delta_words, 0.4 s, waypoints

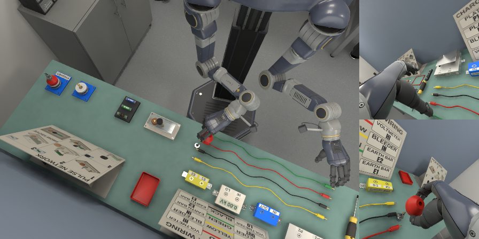R 101 1045 304, -36 92 -19, -81 -40 -43, 47, tips 15 14 125, 24 77 125, 6 75 125, -10 43 56, -22 42 51. L 548 989 141, 8 87 -49, -14 50 85, 96, tips 15 12 123, 21 -106 124, 4 -106 125, -13 -107 122, -28 -104 102. Base. Camera 1181, -2 94 34, 100 2 0

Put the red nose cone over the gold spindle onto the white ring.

R left 146 up 31 away 28 tipnear 2 cw 11 tipleft 5 close 15t500513499i500492499m500494499r500500500l501499501 L right 0 tipaway 0t500500500m500500500 B500500500
